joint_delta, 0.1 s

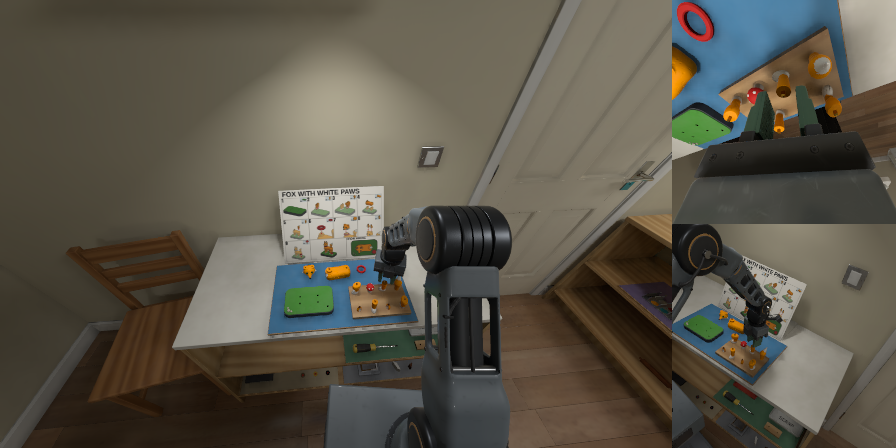R joints -3 34 107 0 39 14, 506 26 102, 0 0 -100, -19 -98 0, 29. Torso joints 505. Base. Camera 24 171 761, 75 4 -66, 6 -100 0

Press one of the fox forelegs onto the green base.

R500504500500496490500 B500500500
